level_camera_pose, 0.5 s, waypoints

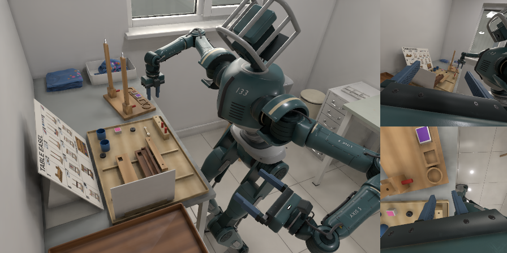R -147 774 1249, 0 100 0, 80 0 60, 39. L 200 574 497, -73 -14 67, 68 0 74, 110. Base. Camera 876, 4 61 79, 100 -6 0
R463693562500600500580500560039 L550643374427486567568500574110 B500500500

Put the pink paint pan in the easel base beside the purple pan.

R467692540500600500587500549039
